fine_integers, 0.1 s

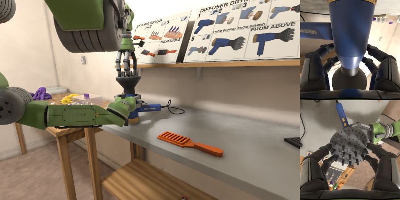R 542 168 253, 0 0 -100, -91 -40 0, 84, tips 19 -52 147, 18 48 147, -18 49 147, -18 -49 147. L 541 165 118, 83 56 0, -56 83 0, 68, tips 18 43 146, 18 -42 146, -18 -33 146, -18 35 146. Base. Camera -17 -416 293, 76 61 -22, 62 -78 -4
54206,16822,25322,26292,-17140,0,8384,1856,-5155,14726,1842,4829,14715,-1842,4861,14696,-1842,-4859,14704,54067,16538,11788,-4708,15203,4638,6833,1847,4271,14622,1842,-4163,14620,-1842,-3348,14648,-1842,3457,14638,0,0,0

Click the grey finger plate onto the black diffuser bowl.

54171,16850,25035,26299,-17133,1,9030,1856,-5259,14653,1842,5391,14699,-1842,5531,14587,-1842,-5559,14604,54059,16504,11870,-4690,15172,4645,5377,1842,1504,14069,1942,-62,13420,-1742,651,13143,-1742,-645,13136,8,3,1
